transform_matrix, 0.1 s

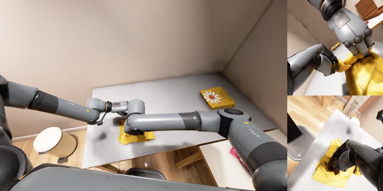R 347 66 873, 8 -45 -89, -14 88 -46, 1, tips 17 39 123, 24 56 124, 6 57 125, -13 52 121. L 452 124 884, 14 -45 -88, -27 84 -47, 1, tips 17 -40 122, 24 -57 124, 6 -58 124, -13 -52 121. Base. Camera 126 8 1487, 62 7 -78, 11 -99 0
right matrix: -0.987 -0.140 0.075 0.347 -0.159 0.877 -0.454 0.066 -0.002 -0.460 -0.888 0.873; gripper: 0.001; thumb: 0.017 0.039 0.123; index: 0.024 0.056 0.124; middle: 0.006 0.057 0.125; ring: -0.013 0.052 0.121
left matrix: -0.952 -0.270 0.142 0.452 -0.305 0.841 -0.447 0.124 0.001 -0.469 -0.883 0.884; gripper: 0.001; thumb: 0.017 -0.040 0.122; index: 0.024 -0.057 0.124; middle: 0.006 -0.058 0.124; ring: -0.013 -0.052 0.121
base: 0.000 0.000 0.000

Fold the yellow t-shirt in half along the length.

right matrix: -0.988 -0.134 0.074 0.342 -0.153 0.865 -0.477 0.079 0.000 -0.483 -0.876 0.862; gripper: 0.000; thumb: 0.018 0.050 0.119; index: 0.023 0.049 0.122; middle: 0.006 0.053 0.123; ring: -0.013 0.051 0.121
left matrix: -0.953 -0.263 0.152 0.448 -0.304 0.828 -0.471 0.139 -0.003 -0.495 -0.869 0.870; gripper: 0.000; thumb: 0.018 -0.049 0.119; index: 0.023 -0.050 0.122; middle: 0.006 -0.056 0.123
